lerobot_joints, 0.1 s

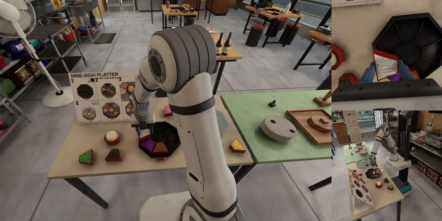R joints -24 24 119 0 37 27, 468 183 875, -1 0 -100, -5 -100 0, 55. Torso joints 452. Base. Camera 4 139 1486, 70 -10 -70, -14 -99 0
{"j1.pos": -24.1, "j2.pos": 23.9, "j3.pos": 119.4, "j4.pos": 0.3, "j5.pos": 37.0, "j6.pos": 26.9, "grip.pos": 50, "t1.pos": 451.8, "forward.pos": 0.0, "left.pos": 0.0, "turn_left.pos": 0.0}

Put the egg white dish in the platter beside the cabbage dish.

{"j1.pos": -24.0, "j2.pos": 24.2, "j3.pos": 119.6, "j4.pos": 0.5, "j5.pos": 36.4, "j6.pos": 26.5, "grip.pos": 41, "t1.pos": 451.8, "forward.pos": 0.0, "left.pos": 0.0, "turn_left.pos": 0.0}
